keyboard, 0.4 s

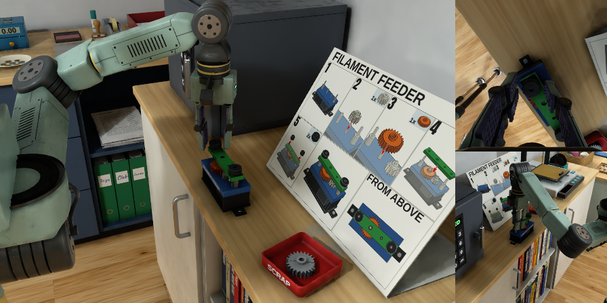R -28 444 824, 0 100 1, 99 0 -16, 38. Base. Camera 1405, 0 50 87, 100 0 0

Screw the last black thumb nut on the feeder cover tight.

> x38
